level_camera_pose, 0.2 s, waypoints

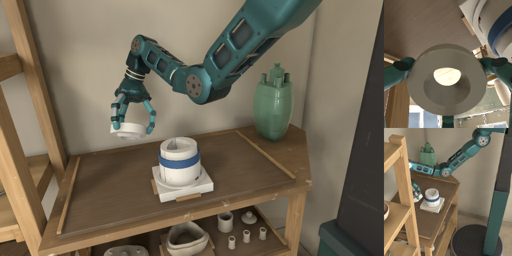R -199 268 677, -6 82 -57, 64 -41 -65, 94, tips 0 -56 153, 47 27 152, -48 28 153. Base. Camera 449, -2 38 93, 100 5 0
R450567419494582443564459435094t500500500i500500500m500500500 B500500500

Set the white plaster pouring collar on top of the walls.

R454566418494584446563460433079t500525496i467482492m533481492
